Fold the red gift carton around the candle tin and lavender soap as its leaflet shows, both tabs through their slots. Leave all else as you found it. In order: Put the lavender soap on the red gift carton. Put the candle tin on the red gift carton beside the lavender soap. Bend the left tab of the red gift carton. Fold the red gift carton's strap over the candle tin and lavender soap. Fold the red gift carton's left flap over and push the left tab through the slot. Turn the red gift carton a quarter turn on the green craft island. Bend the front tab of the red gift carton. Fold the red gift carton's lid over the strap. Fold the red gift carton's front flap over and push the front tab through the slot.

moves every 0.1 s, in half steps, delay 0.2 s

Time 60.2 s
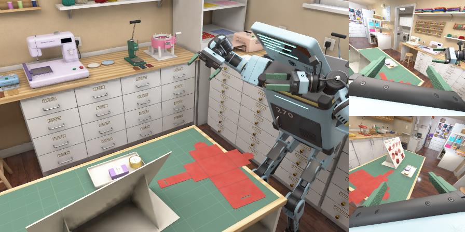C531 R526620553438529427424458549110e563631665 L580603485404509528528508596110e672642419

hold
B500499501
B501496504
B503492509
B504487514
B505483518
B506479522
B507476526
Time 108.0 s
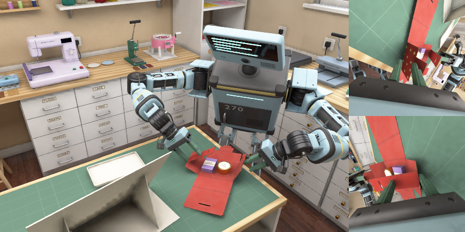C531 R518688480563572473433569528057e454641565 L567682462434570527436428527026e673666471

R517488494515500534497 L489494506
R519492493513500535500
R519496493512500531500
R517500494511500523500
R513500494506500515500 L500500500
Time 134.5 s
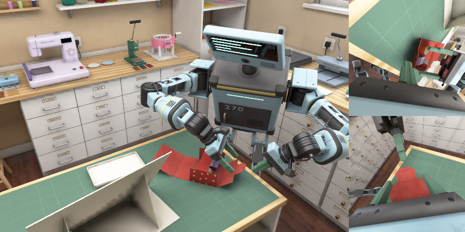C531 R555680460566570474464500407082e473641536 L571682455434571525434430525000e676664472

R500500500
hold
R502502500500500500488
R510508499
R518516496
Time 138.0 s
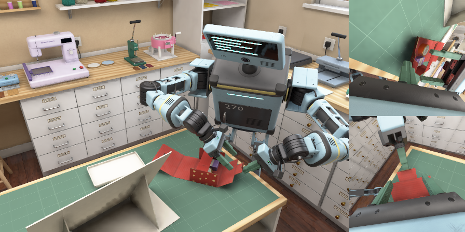C531 R550677462567570474464499407078e469640539 L563686459433569526435428525000e671667471

R398492538
R398498538500500498500e461510570
R398502538500500498500e467508567
R398506538500500498500e473512564
R402508536497500496500e478512560
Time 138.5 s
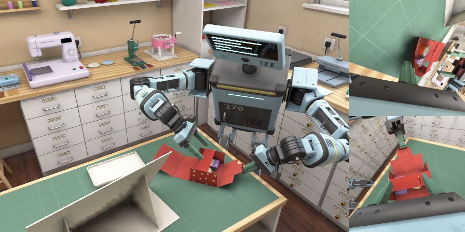C531 R523673472568568473464500407078e457643558 L562687460433569526435428525000e670668471

R402514536
R404514536500500498500
R406514535500500498466
R408516535500500498500
R414522532500500498500
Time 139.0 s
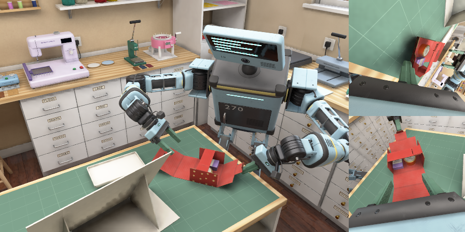C531 R496676483570566473464500407078e451646574 L562687460433569526435428525000e670668471

R433532524
R454546517500500498500e498506514
R475554510e499508508
R490552501
R500540498
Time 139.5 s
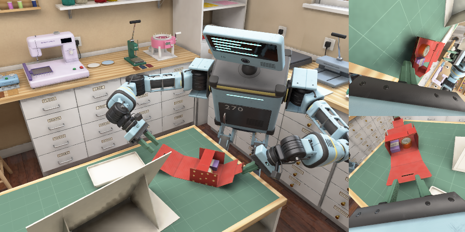C531 R475684491572564472464500407044e449649582 L562687460433569526435428525000e670668471

R502526500
R502512500
hold
hold
R512504496500498500500
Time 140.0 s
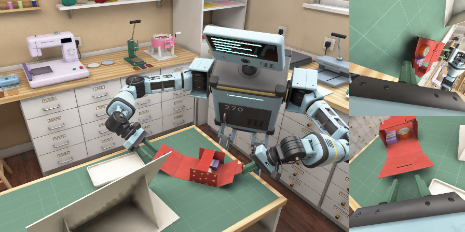C531 R474693491572564472464500407044e449652582 L562687460433569526435428525000e670668471

R523510491
R529510488
R527504490500500500536 L500500500500500500526
R519488493
R513468494 L498498502
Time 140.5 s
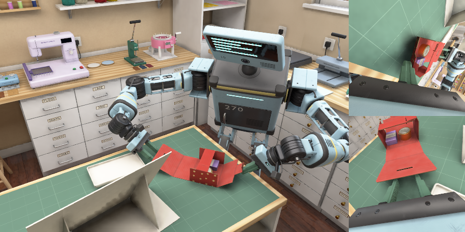C531 R478695490572564473465500406044e449653580 L562687460433569526435428525000e670668471

R519446493 L496494503
R531428490500500502500 L494492503
R544420486 L492488503
R556422480e505468475 L490486503
R567432476 L488486504
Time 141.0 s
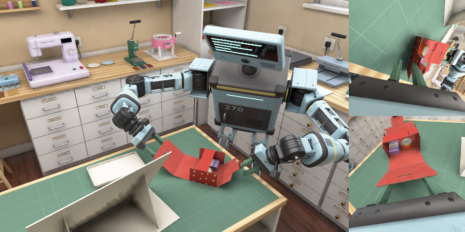C531 R484684487571565473464500407080e450650579 L561686460433569526435428525026e669668470

R577440471 L487484506
R586456468 L487484506
R592470467 L486486504
R594488465e519482449 L484488504
R596504464 L483488506
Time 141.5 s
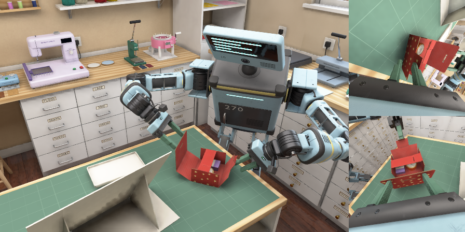C531 R504666480571565473464500407080e452643570 L558682461433569526435428525026e666666469

R590524467 L485488506
R580540469 L485490506
R563546475 L486490504
R544550484 L490494503
R525544490 L494496503
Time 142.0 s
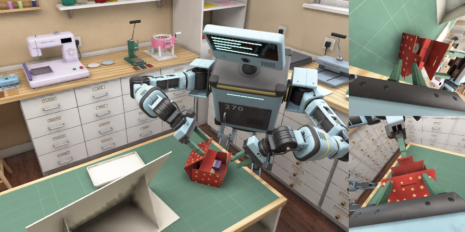C531 R529669470571565473465499406080e458642555 L554679463433569526435428525026e662664468

R514532496 L494498503
R506522499
R502514500502500500500
R500508500502500500500
hold
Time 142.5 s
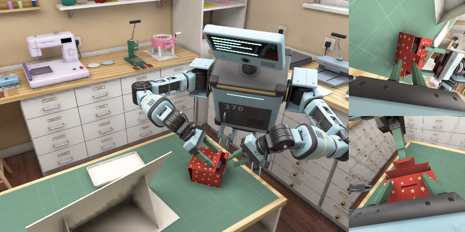C531 R536679468571564472465499406080e460646551 L552678464433569526435428525026e660663468

hold
L494498499497500494500
L488496500494498489500
L482496502494498487500
L480498505496498486500
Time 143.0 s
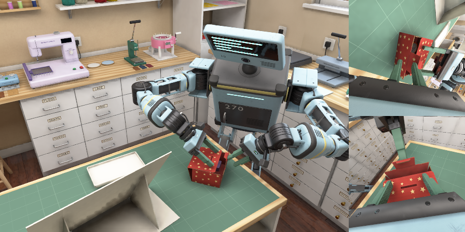C531 R536679468572564472465499406080e460646551 L551677464435572525433430526026e660663468

L479504507499500490500e471480494
Re501496496 L479508507
R504506499 L482512504
R508506497 L484512504
R508506497 L488510504
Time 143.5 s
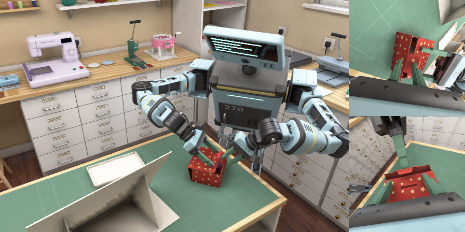C531 R536679468572564472465499406080e460646551 L546678465441577523427437527026e652658466

R506506497 L494506501498500498500
R506506497 L498504500
R506506499 L498502500500500500500
hold
hold
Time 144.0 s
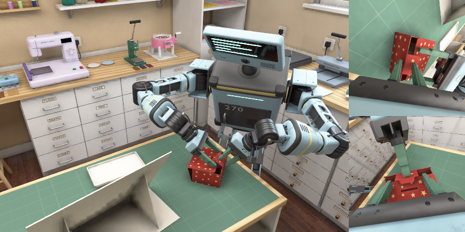C531 R538679467572564472465499406080e461646549 L544680466441578522427437528026e650659466

hold
L500502500
L498502500
L496504501500500502500
L496506501500500500500
L498506500499500494500
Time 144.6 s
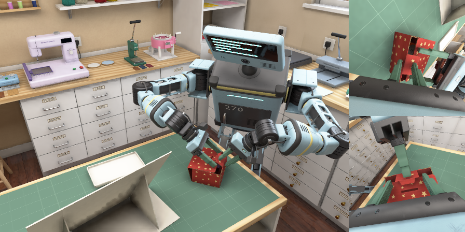C531 R538679467572564472465499406080e461646549 L544680466441578522427437527026e650659466

R494502501 L498506500497500492500
R488494504
R471486510
R448482519
R425486527
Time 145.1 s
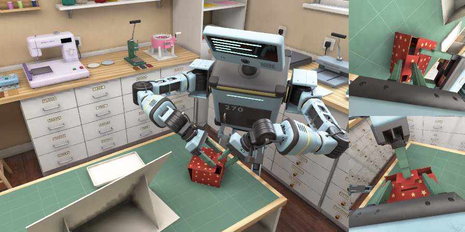C531 R537679467572564473465499406080e461645550 L543681466443580521426439528026e649658466

R412494533500498500500e473502554
R411504531e475500556
R425514527
R450528517
R478540505
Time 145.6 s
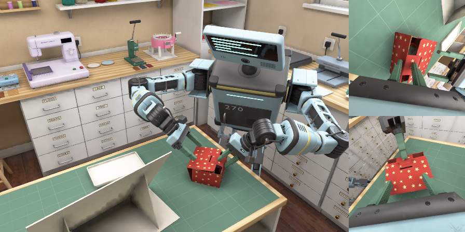C531 R517676475572564473465499406080e454646562 L543681466443580521426439528026e649658466

R500540498
R507526495
R508512497
hold
R502500500
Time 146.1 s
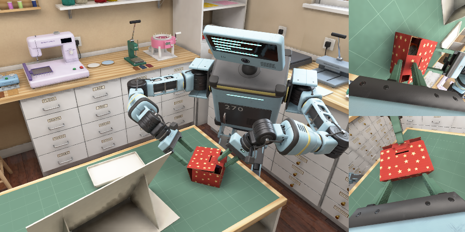C531 R512685477572565474465500406080e453650566 L543681466443580521426439528026e649658466

hold
hold
R504504497
R508506497
R510502497
R510498497
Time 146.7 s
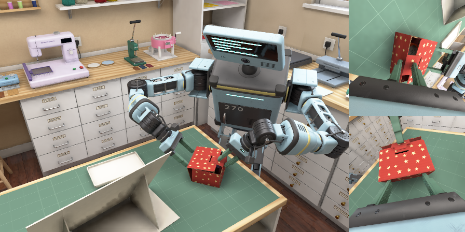C531 R513686476572565474465500406080e453650565 L543681466443580521426439528026e649658466

R507498495 L498502500
R506498497
R504498497
hold
R502500500
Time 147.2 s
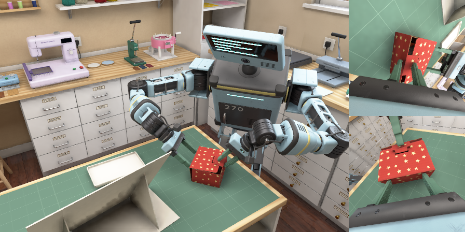C531 R515686475572565474465500406080e454650564 L543681466443580521426439528026e649658466

R502500500
hold
hold
hold
R502498500
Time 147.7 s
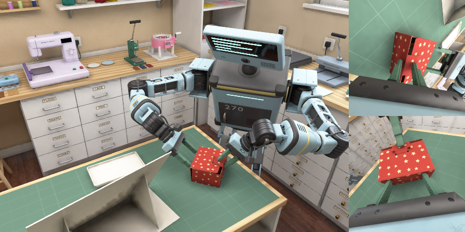C531 R515685475572565473465500406080e454650563 L543681466443580521426439528026e649658466

R504498499
R506498497 L500502498
R506498497 L502502498500500498500
R506498497 L502504498
R506500499
L500504500
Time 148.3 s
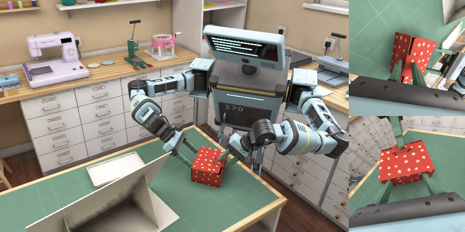C531 R516685475572565473465500406080e454650563 L543681466444580521425440528026e648658466

L500506500
L500506500
L500506500
hold
L500506500500500498500
hold
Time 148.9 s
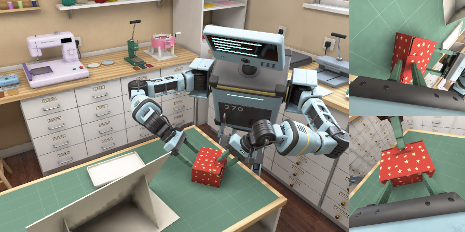C531 R517685475572565473465500406080e454650563 L543682466444580521425440528026e649658466

hold
R492490501500500502500 L506494497
R482478504503500508500 L514480496
R465460513504500514500 L529456490500500502500
R448448521506500515510 L546440483500500502540
R433440528506500517500 L565436475500500502540
R427440528507498519500e495458523 L573438472502500502540e555472502
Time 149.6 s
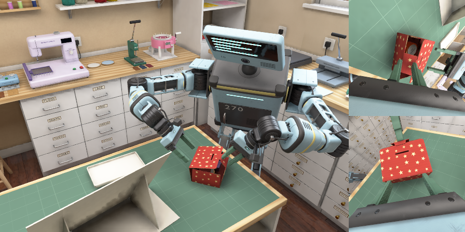C531 R511679477567570475465500406080e454646564 L548675464443580521425440528026e651656466

R441454522506498515500e498464516 L561452477502500502540e547476504
R460470516503500510500 L540468484500500502534
R479488507 L519484493
hold
R500500500 L500502500
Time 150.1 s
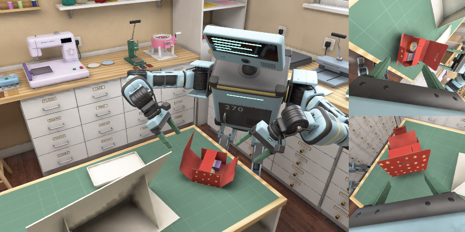C531 R496666483558579478465499406090e453638569 L563662458442578521427438527090e663651467

hold
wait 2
R500492498504504501500 L500504500504498499494
R502478498508512501460 L500506500510492499500
R506462497512522502460 L502510500518486498500
R507450495514528502460 L502512502522480497500
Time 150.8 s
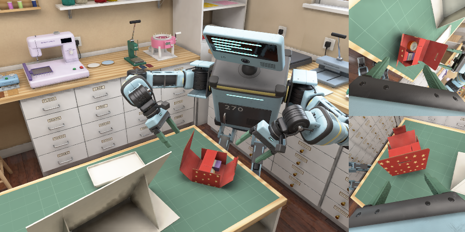C531 R496665483557579478464500407090e453637569 L563663458442578522426438526086e664651467

R515448492516532502460 L502514502526478496500
R523454489518534501460 L502516502528478496500
R536470485519534503460 L502516502526476496500
R546482481519534503469 L500516502526476496500
R554488480518532501500e526462466 L500516502528476498500
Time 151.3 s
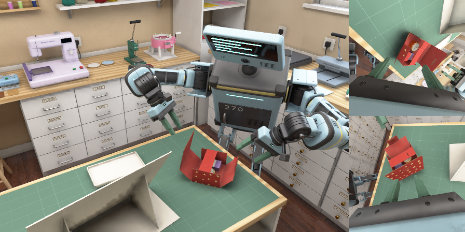C531 R499653481550583475441512420031e455629566 L564666459440575528422438499084e665654467

R556492478518532501500 L502516500528476498500
R557494478518534501500 L502514500526476496500e515506504
R557498478519534503500 L502514500526476496500e515506504
R558506480519534503500 L500514502526478496500e513510504
R556512480518534501500 L500514502528478496500e511512505
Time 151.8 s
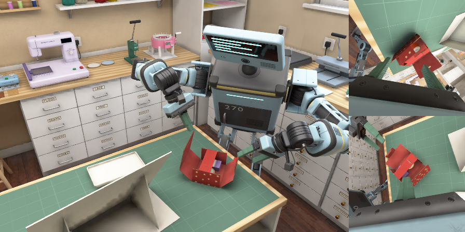C531 R514650475541588476419523446000e462620557 L564671459435569532424445466084e668657468

R556516480518534501500 L496512501528476498500e511510505
R556518480518534501500 L494510501526476498500
R558520480518534501500 L492508503526476496500
R556520480519534503500 L492506503528476496500
R554522482519534503500 L492506503528476496500
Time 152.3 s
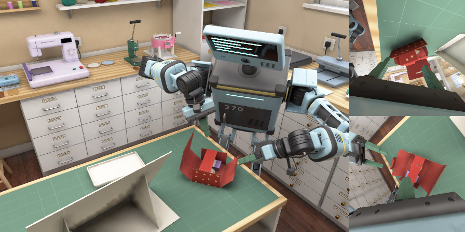C531 R529653469532593480406528480000e473612546 L563674459430563533434460437084e671660470

R552526483518534501500 L492506501526476496500
R550532483516534502500 L492506501526478498500
R544540486516532502500 L492506501526478498500
R537542489514528502500 L492506501526478496500
R529542492512522502500 L492506503524478497500
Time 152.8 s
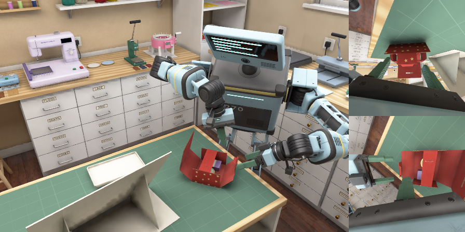C531 R544660464524596487405526516000e487610534 L561676460424557532450481416084e673662470

R518532496506512501500 L494504501518484498500
R508524497502504500500 L496502501512490498500
hold
R498504500 L500500500502498500500
R500500500500500500500 L502500500
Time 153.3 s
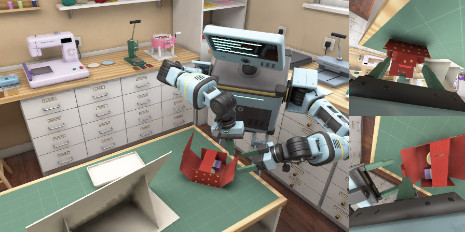C531 R550669462522597492409523534000e494612529 L559677460421553530465500406084e674664471

R500500500
L498502500500500500488e502494500
L490508503
L483514508498500500500
L477520511
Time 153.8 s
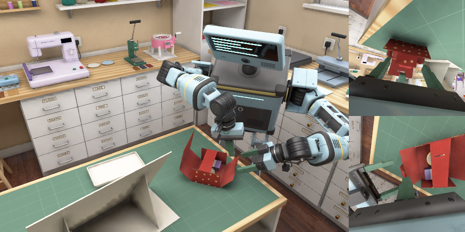C531 R550670462522597492409523534000e494613528 L559677461420553530466501406076e675663471

L479518511
L487510506
R500500500 L496504503500502500481
R498508498
R496516499 L500500500500500500500
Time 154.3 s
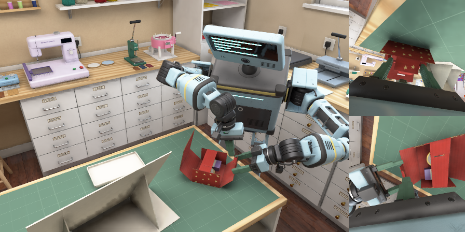C531 R550670462522597492409523534000e494613528 L555681463420553529465500406072e671665470

R495520497
R497520496500502502500
R502518498 L500500500500500500493
R508516497500500500500 L500500500500500500504
R506514497
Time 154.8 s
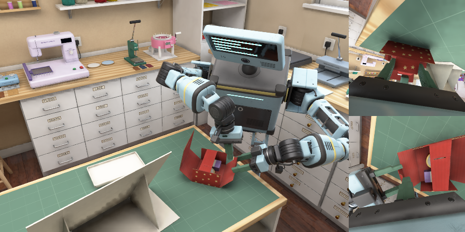C531 R549674461521597492409522535000e494614528 L554681463421553530465500406059e671665470

R504514499
R506514499
R506512499
hold
R502504500
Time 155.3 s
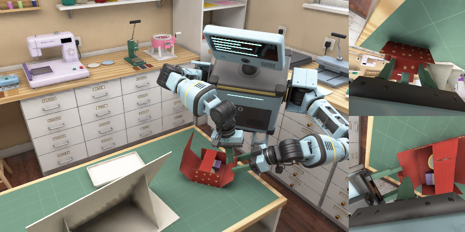C531 R551678461521597492409522535000e494616527 L555681463421553530465500406059e671665470

hold
hold
hold
R504502499
R506502497
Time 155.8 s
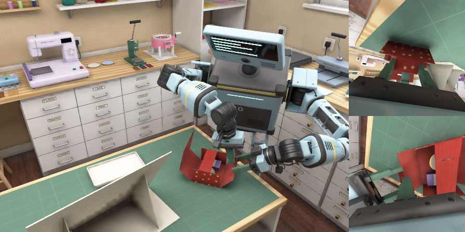C531 R551678461521597492409522535000e494616526 L555681463421553530465500406059e671665470

hold
R500500500
R494496503
R490490503
R490472503e497482510
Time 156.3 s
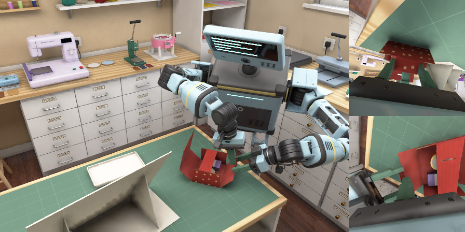C531 R552679460521597492409522535000e495617526 L555681463421553530465500406059e671665470

R492458503
R494468503
hold
hold
hold
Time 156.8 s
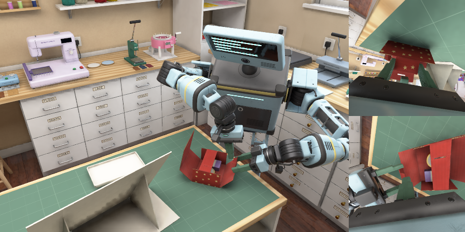C531 R550672461521597492409522535000e494613528 L554681463420553530465500406059e671665470

hold
hold
hold
R492490501 L500500500500500500525
R484478504498500498500 L502498500
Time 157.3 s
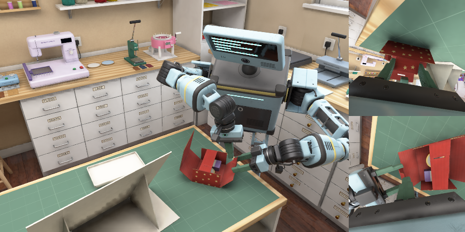C531 R550672461521597492409522535000e494613528 L554681463420553530465500406059e671665470

R469460510497500494500 L512492496
R456448516497500492500 L521488493498502500500
R443448522497500490500 L527486490492506501500
R433454526497500490500 L529488490486510504500
R425462527497498490500 L519496493478516505500
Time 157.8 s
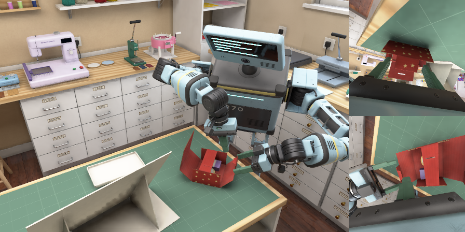C531 R543664463524597491410526534000e488611533 L557680462421553530464499407084e673665471

R423468527496498488500e445504554 L512504496475522506500e502498500
R421474527496500486500 L506508497473524506500
R419478529496500486500 L506510499471522506460
R419488529494500485500 L504510499471522506460
R421498527494500485500 L504508499471522506460
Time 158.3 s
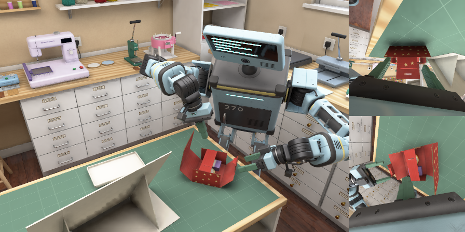C531 R523654471535593487413537532000e473612547 L562679460423555532450479416084e675664471

R427512526494500483500 L502506500471524506460
R437528523493500481540 L500506500471524506460
R454546517493500479540e466544543 L498504500471522506468
R469562510493500479540 L496502501471522506500
R486568504493500481539 L496502501471522506500
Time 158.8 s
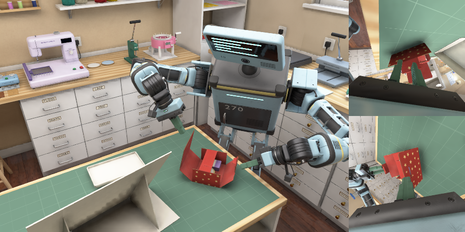C531 R503655479549585481420553530000e459622562 L563681460426560532436454438018e673666471

R496566501494500487500 L496504501471522506500e494494497
R506556497497500490500 L498504500471524506500
R509544495497500494500 L498502500473524506500
R508530497 L496504501473522506500
R506518499 L496504501471522506500
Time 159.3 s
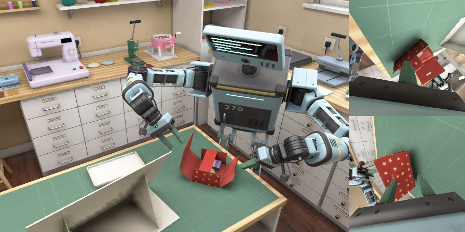C531 R499673480562575477429566526054e454634568 L562682460429564530429436469000e671665471

R504508499 L496502503471522506500
L496502501471522506500
L496502501473522506500
R500500500500500498500 L498502500475522506500
L498502500480516505500
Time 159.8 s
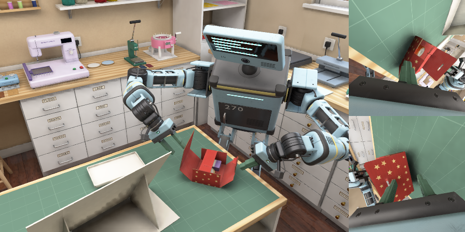C531 R501677479562575477430566525054e453636568 L561683461431568527430428503000e669666470

L498502500486510504500
hold
hold
L500500500500500500500
hold
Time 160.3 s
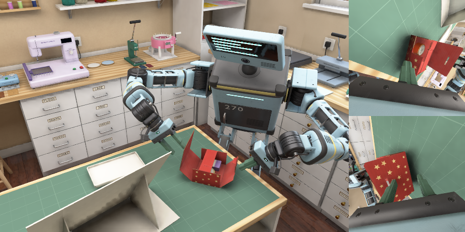C531 R501677479563574477430567525054e453636568 L560683461432569525435428524000e669666470

L500500500500500500526
R508504501 L496504499
R518506499502500502500 L492508499500500498500
R526500496503500506500 L494508501e495494497
R533492489503500510500
R539494487506500511500 L498498500
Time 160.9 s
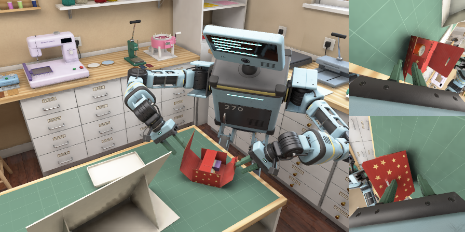C531 R503678479562575477430566526054e453636567 L559684461433570525435428524026e668667470

R540496486506500513500e521470463 L494494501
R539504487506500517500e523466464 L492492503
R537506487506500517500 L490492503
R533510489506500517500 L490492503
R529514490506500517500 L490494503
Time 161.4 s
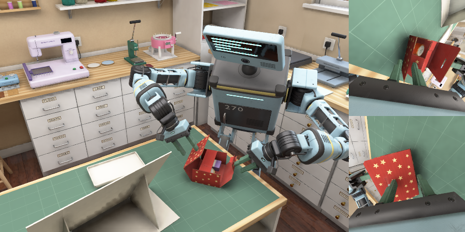C531 R513677476552584481422555529054e458629559 L558683461433570525435428524026e667665469

R523516493506500515500 L490494503
R517516494504500516500 L490494503
R512520496504500514500 L488492504
R510526497503498510500 L486494504
R508530497 L484494502
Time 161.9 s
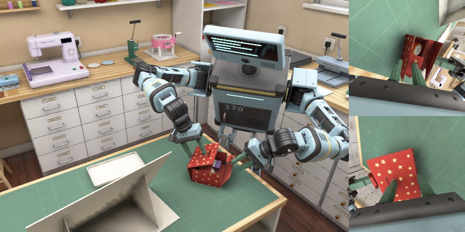C531 R519679473538591485414541532054e465624550 L555681462433570525435428524026e664664469

R508532497502500502492 L484494502
R506512497 L484494504
R506502499 L489494506
R506504499 L492498503
L494500501
